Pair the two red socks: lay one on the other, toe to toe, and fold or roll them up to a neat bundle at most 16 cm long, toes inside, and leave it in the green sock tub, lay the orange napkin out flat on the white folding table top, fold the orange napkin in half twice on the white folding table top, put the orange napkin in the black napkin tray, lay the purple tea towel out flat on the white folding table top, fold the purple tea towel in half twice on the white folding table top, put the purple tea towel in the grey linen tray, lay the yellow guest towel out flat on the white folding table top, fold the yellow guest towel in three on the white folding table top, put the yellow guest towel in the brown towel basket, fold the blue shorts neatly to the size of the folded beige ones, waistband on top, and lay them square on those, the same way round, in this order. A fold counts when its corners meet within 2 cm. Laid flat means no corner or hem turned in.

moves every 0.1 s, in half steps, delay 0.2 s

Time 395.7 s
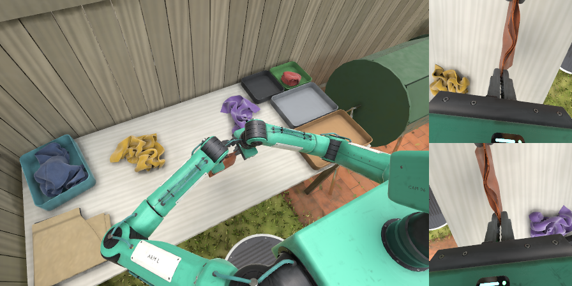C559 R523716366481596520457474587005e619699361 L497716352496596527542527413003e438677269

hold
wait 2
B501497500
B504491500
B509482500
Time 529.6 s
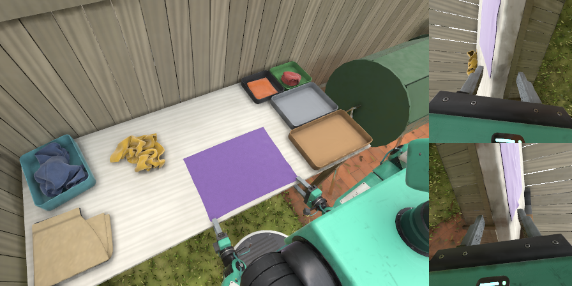C559 R604776360451526583489403523062e688698351 L500775308464526590511597477063e494708188

R498510500 L500510500
R500508498 L500508498
R502506496 L502506496
R504506492 L504504492
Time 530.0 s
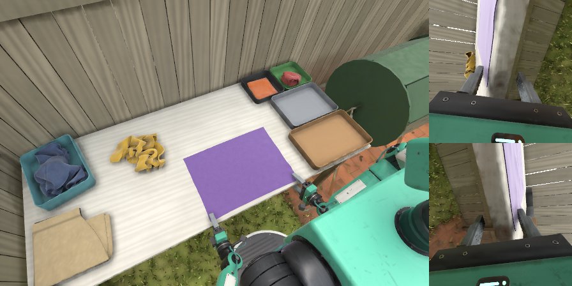C559 R602778364451526583489403523062e686699352 L498778313464526590511597477063e494710192

R508504484 L508502486
R511502476 L512502478
R513502472 L513502474
R515502474 L513502474
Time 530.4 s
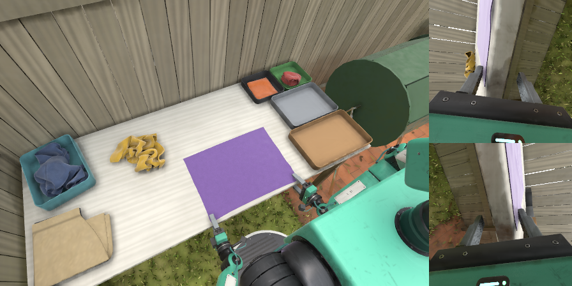C559 R602778363451525584489403522064e686700351 L498778312464525590511597477064e494710191

R515504476 L511502474
R513506476 L513502474
R513504474 L513502474
R513504476 L511502474
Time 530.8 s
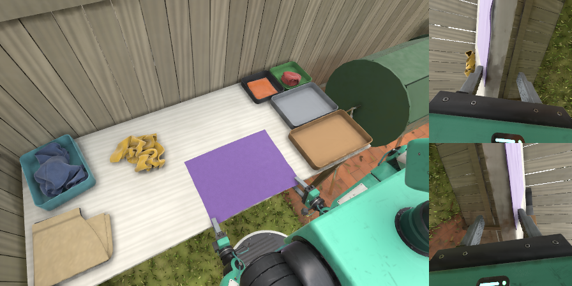C559 R604778359451525584489403523063e687700349 L501778307464525590511597477063e494709189

R510504484 L508502482
hold
hold
hold
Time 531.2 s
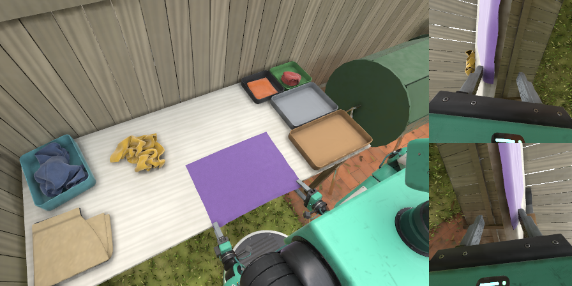C559 R606778355451525584489403522063e688701347 L503778303464525590511597477063e494707187

hold
hold
R504494494504500500493e496500504 L500492500504500502493
R504484494508500504483 L500482502510500504483
R502478498512500506500 L498476502514500506500
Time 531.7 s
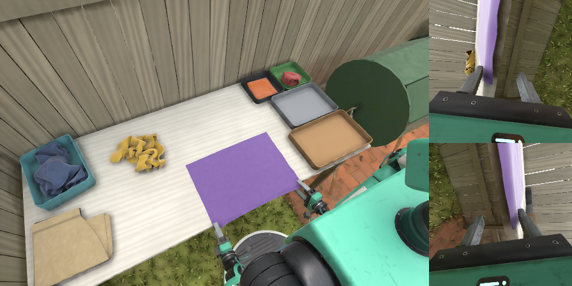C559 R606778355451524584489403522063e688701347 L503778303464525590510597477063e495707186

R502480498514500506489 L500480500516500506489
R502478498516500508500 L500478498516500506500
R502480496514500506493 L502480498514500506494
R502484494 L502484496
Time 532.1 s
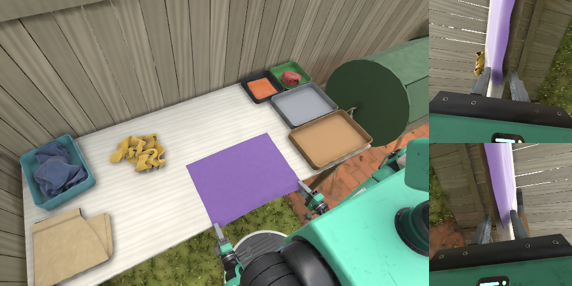C559 R606774355450514586494401513036e688702347 L502774304463514592506599488036e494707187

R502486494502500502493 L502488494502500502493
R502488496 L502488494
R502490496500500500493 L502488496500500500492e506496490
R502490498 L500490498
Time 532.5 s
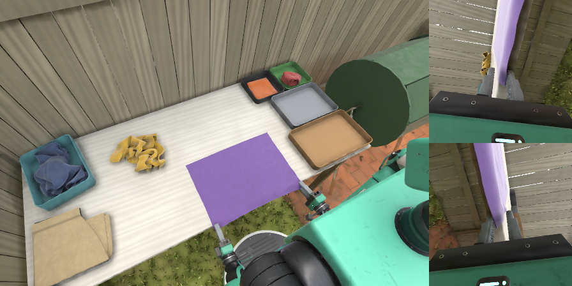C559 R607771354450509586496400508022e688702347 L503771303462509592503600492023e493707187

R500492498500500500493 L500492498500500500494
R500496498 L500496498
R500502498502500500495 L502502498502500500493
R500506498 L502506498
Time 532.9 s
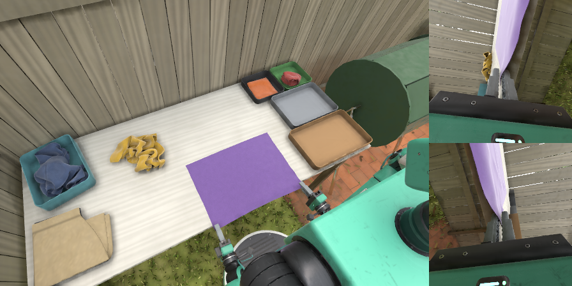C559 R607769354450509586496400508006e689701347 L503769303462509592504600492007e494706186

R500506498500500500500 L502506498
hold
hold
L500498498
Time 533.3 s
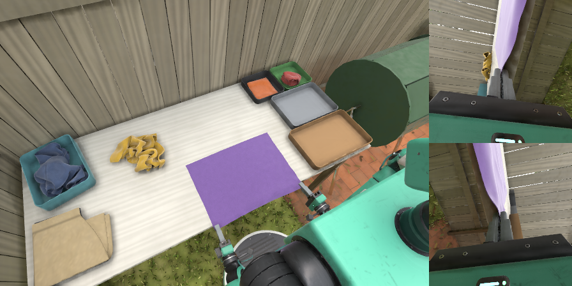C559 R607770353450509586496400508002e688702346 L503770303462508592504600493002e494707186

R500498500
L500498498
hold
R502498498
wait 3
R498488504492500496500 L500488500490500496500
R496476508482500492500 L498476504482500492500
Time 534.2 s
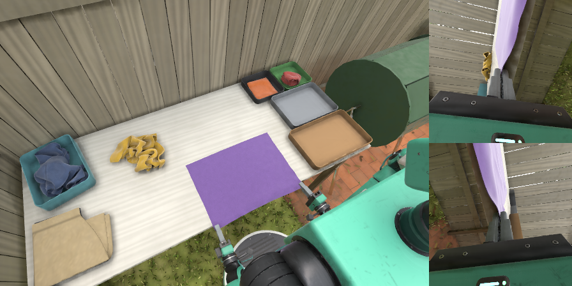C559 R607770354450509586496400508002e689701346 L503770302462508592504600493002e494707186

R496470512478500490500 L496470508478500490500
R496470514480500490500e519462528 L494468512478500490500
R494468516480500490500 L492468514480500490500
R492468516478500490500 L492468516480500490500
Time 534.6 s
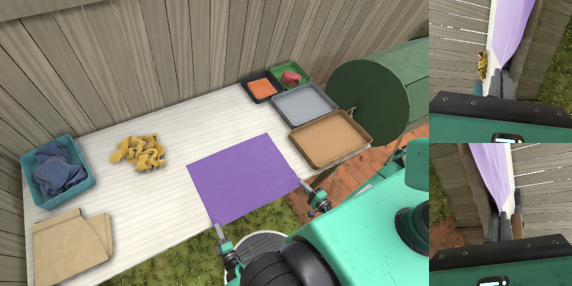C559 R606766355451520585491402518002e692696349 L503766304463520591509598482002e494703182

R490466520474500487500 L490466520474498487500
R489464524472500487500 L488462522472498485500
R489462526468500485500 L487460524470500483500
R489462526468500485500 L487464524468502483500
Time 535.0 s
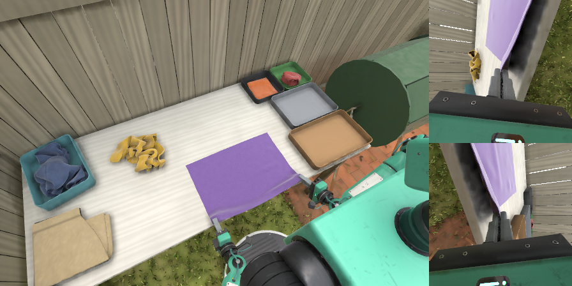C559 R605760359453538580483408534002e697688355 L501759307465538586517593466002e494701179

R489468524470500485500 L487470524468502485500
R489470526472500485500e503452532 L488472522468500485500
R489472524472500485500 L489472524470500485500
R490470522472500487500 L491470524472500485500
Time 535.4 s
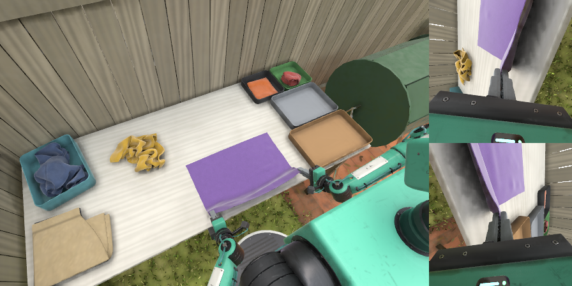C559 R602752365459560569474420554002e700677360 L498751313471559575526581447002e479699188

R492470522470500487500 L491470524472500485500
R491472524470500485500 L490472522470500485500
R487474526470500485500 L489474526470500485500
R487480528470500485500 L487480530470500485500
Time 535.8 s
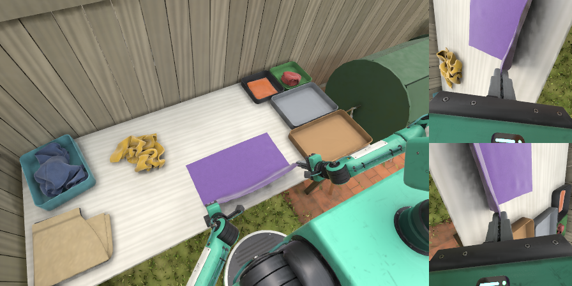C559 R600746370466577554466436569002e700667366 L495745318478576561534565432002e468700201

R487482530470500485500 L485482532470500485500
R487482530470500485500 L485480530470500485500
R485480530470500485500 L485480530470500485500
R483478530470500485500e463470535 L485482530470500485500
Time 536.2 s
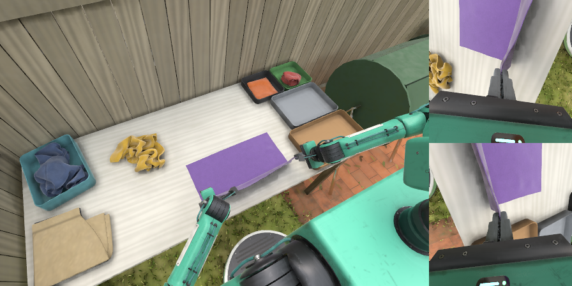C559 R597742377474590536460456581002e697660373 L493741325486590542539544419002e462702217

R483484532470500485500e459474533 L483486532472500485500
R483490534470500485500e457482531 L483490536472500485500
R483494534472500485500 L481494536472500485500
R485496534472500485500 L481496534472500485500
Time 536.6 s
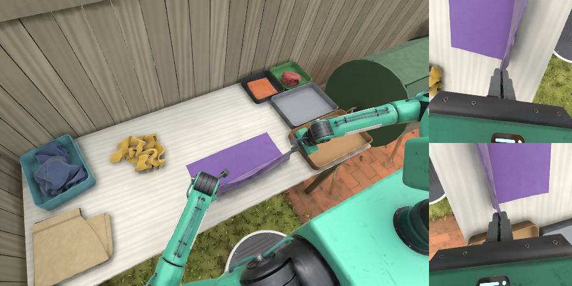C559 R594738384484598516457479588002e690654379 L489737331497597522543521412002e460704234

R483494534472500485500 L481492534472500487500e492484582
R481494536472500485500 L483494538472500487500e484470584
R479504542472500485500 L479504544472500487500e478458588
R477514550472502485500 L475516549470500485500e482454592
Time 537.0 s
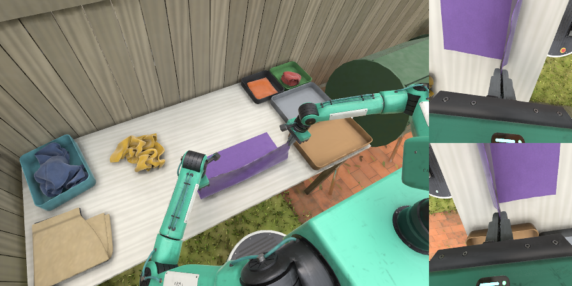C559 R590737392495600495456503590002e681652385 L485736339507600501544498410002e459703251

R475520553472502485500 L471522553470498485500e488452596
R475522553472500487500 L473524553474498485500e496452594
R477530546478500490500 L475528545478500490500e500454584
R479536538484500492500 L479534538484500492500e512466574
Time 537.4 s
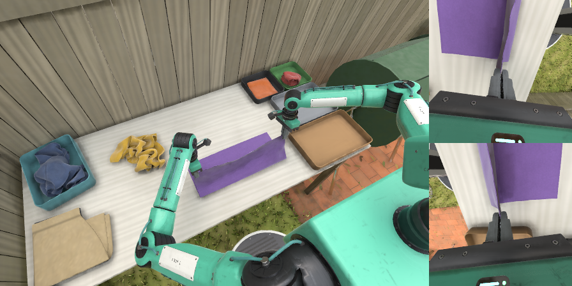C559 R585740402506596473458526587002e666655390 L480740350518596479542473413002e455694270

R481538534486500492500 L481538534486500494500e527484569
R483536534488500494500 L483538534488500496500
R487534528492500496500 L487532528492500496500
R492528520496500496500 L490526520496500498500
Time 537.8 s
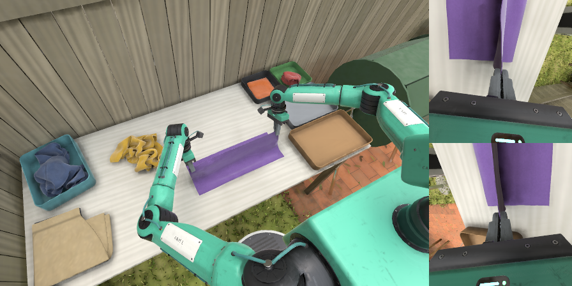C559 R580747412512590459460542581002e648661391 L475747360525590465540458419002e458687286

R494526512496500496500 L492524512496500500500
R496520510 L494522510496500500500
R498512506 L496514506
R500504502500500500500
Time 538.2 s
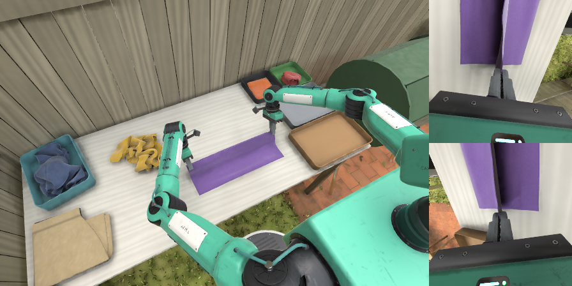C559 R578754417515588454462548579002e637666390 L472754365527588461539453421002e463686295

hold
hold
hold
hold
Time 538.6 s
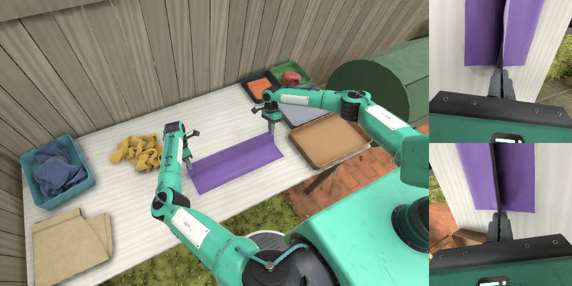C559 R577756418515587453462548579002e634667389 L472756366527587460539452421002e465686297

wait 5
L502498496
R504498494 L502498494 B501500500
R506498490 L504498490 B503500500
R506498486 L506498486 B506500500
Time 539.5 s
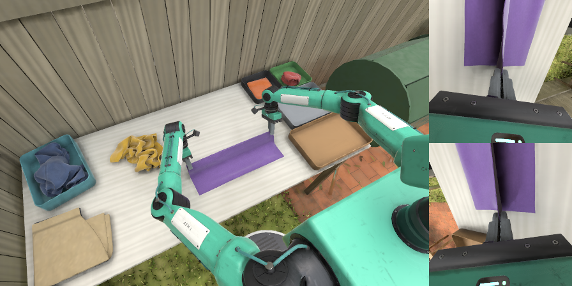C559 R577756418515587454462548579002e634667389 L472756366527587460539452421002e465686297

R506498484 L508498484 B508500500
R508498480 L508498480 B510500500
R513498476 L513498476 B512500500
R515498472 L513498472 B514500500
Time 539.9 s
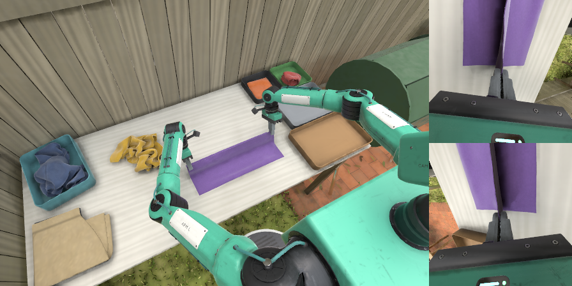C559 R577756418515587454462548579002e636667391 L472756365527588460539452421002e463687296

R513498472e516496500 L513498472 B515499500
R515498470 L515498470 B515499500
R515496470 L515498468 B516500501
R517498468 L517498468 B516500501
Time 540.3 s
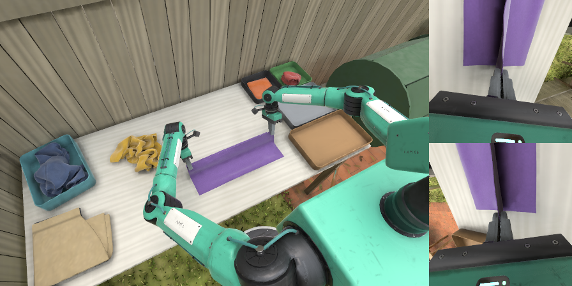C559 R578756418515587454462548579002e640667397 L472756366527588460539452421002e458689296

R513496470 L513498470 B515500500
R515498472 L513498472 B515500500
R513498472 L515496474 B514500500
R511498476 L513498476 B513499500
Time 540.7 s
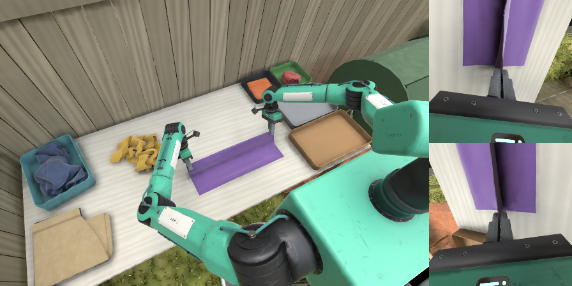C559 R577756418515587454462548579002e643666402 L472756365527588460539452421002e453691295

R510498478 L510498478 B511499500
R510498480 L508498480 B510500500
R508498484 L506500484 B507500500
R504496488 L504498488 B505500500
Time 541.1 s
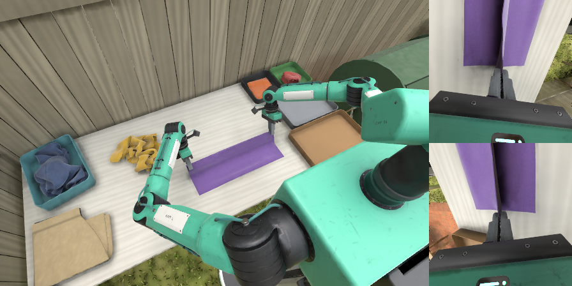C559 R577756418515587454462548579002e645666407 L472756366527588460539452421002e449692296

hold
R502498496
hold
hold
